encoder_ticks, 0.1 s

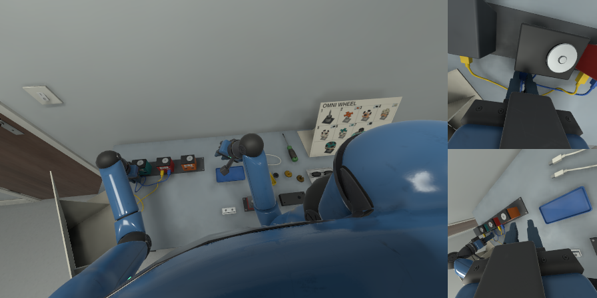R joints -2 -5 143 15 -107 48, 434 -145 994, 49 27 -83, -47 -72 -52, 23. L joints 6 16 93 1 -105 -21, 541 261 840, 8 -1 -100, -26 -96 -1, 14. Torso joints 667. Base. Head -22 56. Camera 96 -26 1580, 51 -20 -83, -37 -93 0
2023,1993,3676,2223,835,2599,23,2117,2229,3111,2058,853,1808,14,667,0,0,2048,1803,2690

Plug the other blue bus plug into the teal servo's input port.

2023,1993,3676,2223,835,2599,23,2114,2238,3096,2056,859,1811,0,667,0,0,2048,1803,2690
